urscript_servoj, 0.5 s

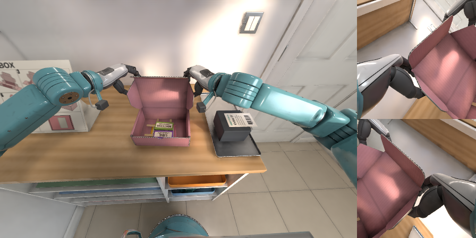R joints 79 40 -67 124 21 -64 61, 569 -64 191, 52 23 -82, 75 33 57, 47, tips 15 16 124, 21 78 125, 4 78 126. L joints 64 52 -46 118 45 -46 32, 586 152 192, 49 -30 -82, -70 43 -57, 47, tips 15 -16 125, 21 -78 126, 4 -78 125. Torso joints 258. Base. Camera 167 -3 451, 67 -3 -74, -4 -100 0
servoj([1.3760, 0.7046, -1.1727, 2.1561, 0.3746, -1.1183, 1.0689]) # right
rq_move(130) # right
set_thumb([0.015, 0.016, 0.124]) # right
set_index([0.021, 0.078, 0.125]) # right
set_middle([0.004, 0.078, 0.126]) # right
servoj([1.1156, 0.9151, -0.8078, 2.0679, 0.7861, -0.8044, 0.5518]) # left
rq_move(130) # left
set_thumb([0.015, -0.016, 0.125]) # left
set_index([0.021, -0.078, 0.126]) # left
set_middle([0.004, -0.078, 0.125]) # left
set_torso([0.258])
set_base([0.000, 0.000, 0.0000])

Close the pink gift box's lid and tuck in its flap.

servoj([1.3623, 0.8173, -1.2276, 2.1900, 0.5374, -0.7756, 0.8958]) # right
set_thumb([0.016, 0.016, 0.124]) # right
servoj([1.1327, 1.0319, -0.9078, 2.0513, 1.3047, -0.5624, 0.0542]) # left
set_base([0.000, 0.000, -0.0001])
